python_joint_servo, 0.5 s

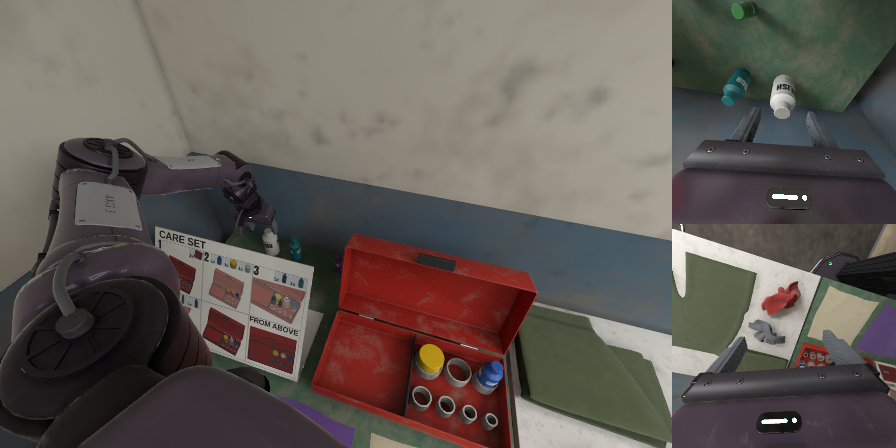R joints 15 130 -2 134 -70 38 89, 319 -351 413, 0 0 -100, -71 71 0, 110. L joints 89 80 -123 64 -41 8 112, 444 674 133, 27 15 -95, -50 87 0, 66. Torso joints 852. Base. Head 43 43. Camera 114 58 769, 53 50 -68, 68 -73 0
right.servo_j([0.261, 2.273, -0.038, 2.335, -1.225, 0.656, 1.557])
right.gripper.move(0.110)
left.servo_j([1.559, 1.393, -2.151, 1.122, -0.721, 0.135, 1.951])
left.gripper.move(0.066)
torso.move(0.852)
base.move(0.000, 0.000, 0.000)
head.move(0.749, 0.750)

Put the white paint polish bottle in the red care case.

right.servo_j([0.259, 2.273, -0.037, 2.334, -1.224, 0.656, 1.557])
left.servo_j([1.442, 1.297, -2.157, 1.014, -0.625, 0.200, 2.009])
left.gripper.move(0.062)
head.move(0.749, 0.752)
